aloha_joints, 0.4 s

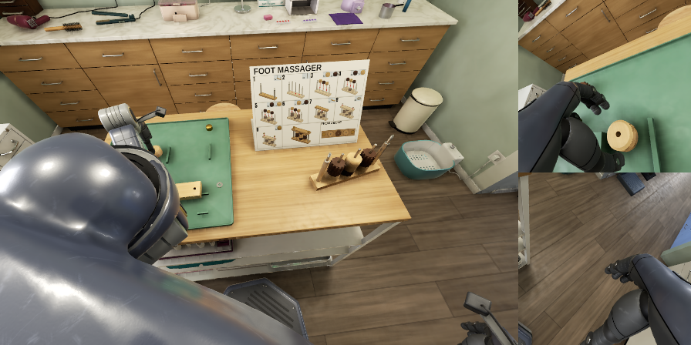R joints 35 -10 0 136 0 -100 0, 276 -328 939, -17 12 -98, 80 -56 -21, 96, tips 15 -12 123, 21 106 124, 4 106 125, -13 107 122, -28 104 102. L joints 77 29 -14 85 6 -77 3, 303 666 927, 0 0 -100, -44 -90 0, 65, tips 15 -7 124, 24 -87 125, 6 -87 125, -10 -40 66, -21 -39 59. Torso joints 647. Base. Head 33 56. Camera 91 41 1497, 47 31 -83, 55 -83 0
[1.338, 0.514, -0.251, 1.485, 0.108, -1.338, 0.045, 0.68, 0.015, -0.007, 0.124, 0.024, -0.087, 0.125, 0.006, -0.087, 0.125, -0.010, -0.040, 0.066, -0.021, -0.039, 0.059, 0.617, -0.180, -0.003, 2.365, -0.001, -1.749, 0.002, 1.00, 0.015, -0.012, 0.123, 0.021, 0.106, 0.124, 0.004, 0.106, 0.125, -0.013, 0.107, 0.122, -0.028, 0.104, 0.102, 0.647, 0.000, 0.000, 0.000, 0.584, 0.970]

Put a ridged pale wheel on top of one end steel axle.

[1.336, 0.509, -0.252, 1.492, 0.106, -1.341, 0.048, 0.68, 0.015, -0.006, 0.124, 0.024, -0.087, 0.125, 0.006, -0.087, 0.125, -0.010, -0.040, 0.066, -0.021, -0.039, 0.059, 0.617, -0.180, -0.003, 2.365, -0.001, -1.749, 0.002, 1.00, 0.015, -0.012, 0.123, 0.021, 0.106, 0.124, 0.004, 0.106, 0.125, -0.013, 0.107, 0.122, -0.028, 0.104, 0.102, 0.647, 0.000, 0.000, -0.001, 0.583, 0.969]
